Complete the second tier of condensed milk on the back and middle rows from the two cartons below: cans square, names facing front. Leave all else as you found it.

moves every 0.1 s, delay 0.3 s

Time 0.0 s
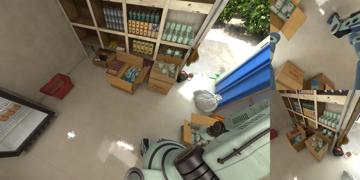C559 R621694268500600500400500504142t500418647i571541647m429541647e617544276

hold
B502500500
B507499498
B515499496
B523498494
B531497493
B538496491
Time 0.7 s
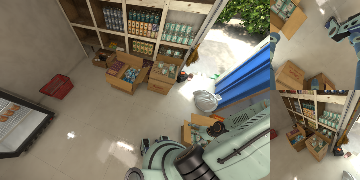C559 R621694268500600500400500504142t500418647i571541647m429541647e617544276

B544496490
B549496488
B554495487
B558494486
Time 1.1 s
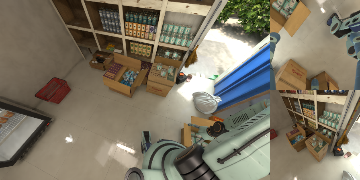C558 R620694269500600500400500506142t500418647i571541647m429541647e615545275

B563494485
B567493484
B569493483
B571493483
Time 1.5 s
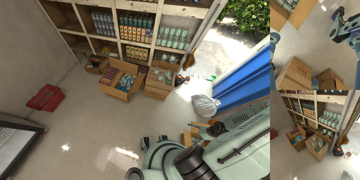C558 R623690270500600500400500506142t500418647i571541647m429541647e618541275

B572493483
B571493483
B570493483
B568493483
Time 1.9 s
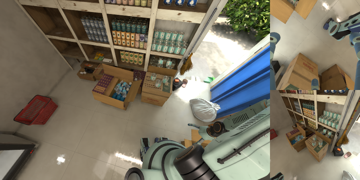C558 R618696270500600500400500506142t500418647i571541647m429541647e613546275

B567493484
B564494485
B559494486
B554495487
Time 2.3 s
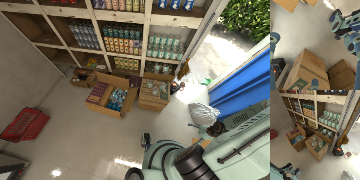C558 R620696274500600500400500505142t500418647i571541647m429541647e615547279

B549495488
B543496489
B537497491
B529498493
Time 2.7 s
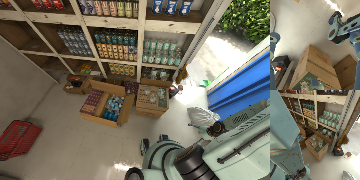C559 R619695270500600500400500503142t500418647i571541647m429541647e614546276

B522498495
B515498496
B508499498
hold
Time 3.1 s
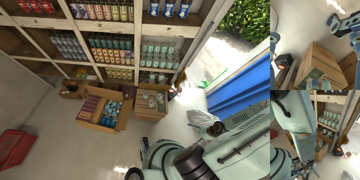C558 R622693269500600500400500505142t500418647i571541647m429541647e618544276

B501500500
B502500500
B503500499
B504500499
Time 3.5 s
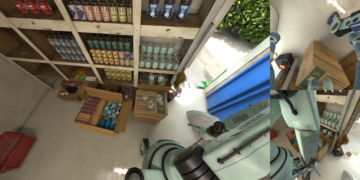C559 R621695262500600500400500506142t500418647i571541647m429541647e617545270

B506499499
B507499499
B507499498
B508500498
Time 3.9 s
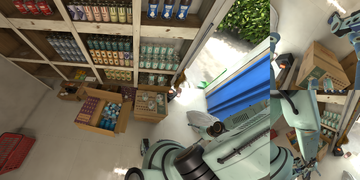C559 R621695263500600500400500506142t500418647i571541647m429541647e617545270

B508500498
B509499498
B509499497
B510499497
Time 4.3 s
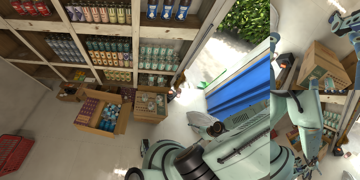C559 R619695268500600500400500505142t500418647i571541647m429541647e615546276

B510499498
B511499498
B511499498
B511499497
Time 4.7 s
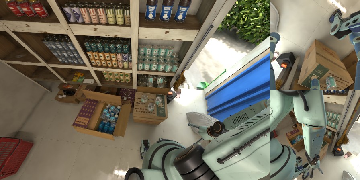C559 R625695267500600500400500504142t500418647i571541647m429541647e621546275

B510499497
B510499497
B510499498
B510499498
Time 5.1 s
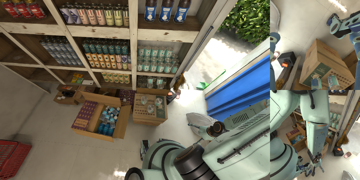C558 R624696264500600500400500504142t500418647i571541647m429541647e620547272

B509499498
B509500498
B508500498
B508499498
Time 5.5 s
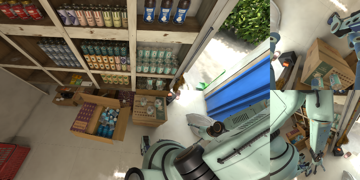C559 R622697265500600500400500505142t500418647i571541647m429541647e618548273

B507499498
B506499498
B505500499
B504500499
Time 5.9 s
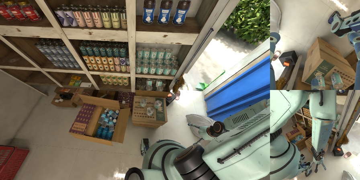C559 R622693268500600500400500504142t500418647i571541647m429541647e618544276

B503500499
hold
hold
hold
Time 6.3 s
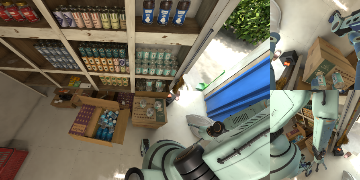C559 R621694268500600500400500504142t500418647i571541647m429541647e617545276

B501500500
hold
B502500500
B502500500
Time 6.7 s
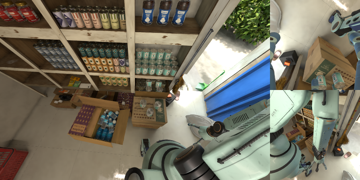C558 R620694267500600500400500505142t500418647i571541647m429541647e617545275

B503499499
B503499499
B504500499
B504500499
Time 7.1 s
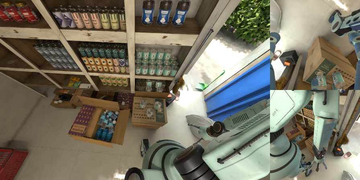C558 R620694267500600500400500505142t500418647i571541647m429541647e617545275

B504500499
B505500499
B505499499
B505499499
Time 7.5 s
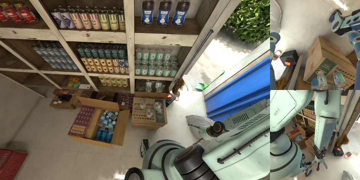C559 R622695267500600500400500504142t500418647i571541647m429541647e618546275

B505500499
B506500498
B505499498
B505499499
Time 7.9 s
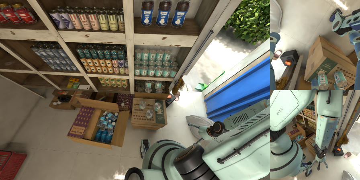C558 R624695268500600500400500504142t500418647i571541647m429541647e620546276

B498500501
hold
hold
hold
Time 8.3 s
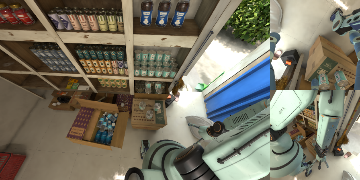C558 R621695270500600500400500504142t500418647i571541647m429541647e617546278

hold
hold
hold
hold
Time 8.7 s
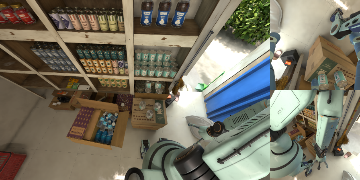C558 R624695268500600500400500504142t500418647i571541647m429541647e620546276

hold
hold
hold
hold
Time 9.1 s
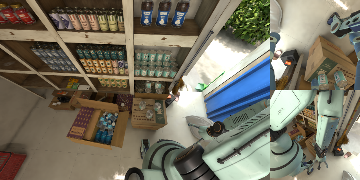C558 R624695268500600500400500504142t500418647i571541647m429541647e620546276

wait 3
B499500500
B497500501
B495500501
B495501501
B497501501
R499501502500501500500 B502499500
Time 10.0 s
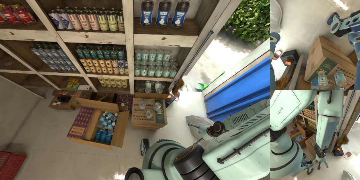C558 R624695268500600500400500504142t500418647i571541647m429541647e620546276

R499502504501502500500
R500504507502504501500t500501500i499500500m501500500
R498506510504507501500
R496508514506510501500t500502501i497498501m503498501
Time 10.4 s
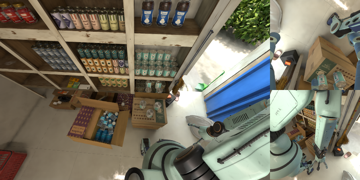C559 R622695268500600500400500505142t500418647i571541647m429541647e618546276

R496510520507512501500t500506502i492495503m508495503
R495512523507514502500t500502501i498499501m502499501
R494512523508515503500t500505501i494497502m506497502
R493511522508515503500t500499499i501501499m499501499
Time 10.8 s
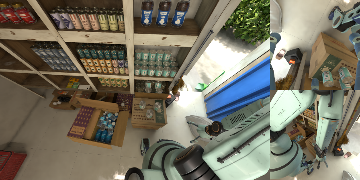C558 R623698273499600506401498515142t500419647i569540647m431540647e621549278

R493510522508514504500t500504501i494496502m506496502
R492510521508514505500t500499499i503501499m497501499
R491510521508515505500t500505501i495497501m505497501
R490509521507515506500t500499499i503502499m497502499
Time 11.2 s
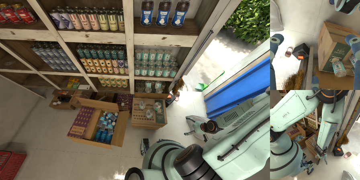C558 R620703283498599517407492535133t500424648i564537649m436537649e621555283

R490508521507514507500t500506501i494497501m506497501
R489508520507513507500t500499498i504502498m496502498
R488508518507513507500t500505500i496497500m504498500
R488507518507514508500t500499499i504502498m496502498
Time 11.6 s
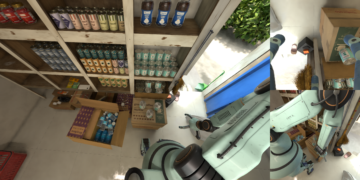C558 R616707293495596528418480554129t500427648i562536649m438536649e621561287

R489506517507514509500t500504500i496498500m504498500
R488506517507513509500t500499500i503502499m497502499
R487506516506513510500t500503500i497498500m503498500
R487505516506513510500t500499499i502501499m498501499
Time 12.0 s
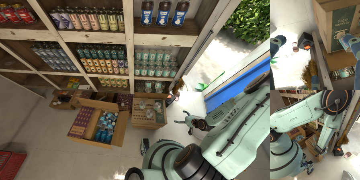C558 R611711301492592539433466566125t500430648i561535649m439535649e621567292

R486505515505512511500t500504500i496498500m504498500
R486505515505512511500t500499499i502501499m498501499
R487504514505512511500t500503500i496498500m504498500
R486504513505512512500t500499500i501500500m499500500
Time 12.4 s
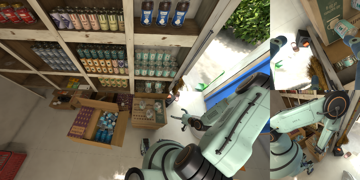C558 R605713309488586549454452574123t500431647i561535648m439535648e621574295

R485503513505511513500t500498500i501501499m499500499
R486502512504511512500t500501500i500500499m500500499
R486502511504511512500t500505501i494497501m506497501
R486502511504510513500t500502500i499500500m501500500
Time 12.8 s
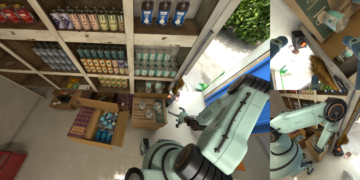C558 R599715315483580557477440577120t500433647i559534648m441534648e619580299

R486502510504510514500t500498499
R485501510503510514500t500499500i500500499m501500500
R485501509503509514500t500505501i494496501m506496501
R486500508503509514500t500502500i499499500m501499500
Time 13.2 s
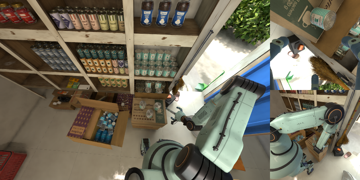C558 R593715321478573565502434575115t500435648i557533648m443533648e617586302

R486500507502509514500t500499499i501501499m498501499
R486500507502509515500t500500499i500500499m499500499
R485500506502508515500t500505500i493496500m506497500
R486500506502508515500t500502500i498499500m502499500
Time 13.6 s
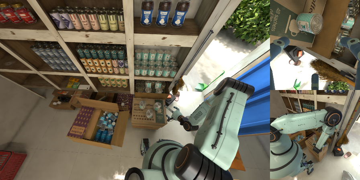C558 R586715325473565571526434571111t500436648i555532648m445532648e615592305

R486500505502508515500t500498500i502501500m499501500
R486501505502507515500t500498500
R486503506501506514500i502501500
R488507508501506512500t500503500i497498500m502499500
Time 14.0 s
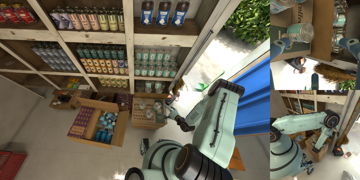C558 R580715328469557576549441564106t500438647i552530647m447531647e612598307

R489513510501504509500t500507500i491495500m508495500
R491517511501503505500t500502500i499500500m500500499
R493519511500502503500t500504500i496498500m504498500
R496516509t500497500i504502500m497502500
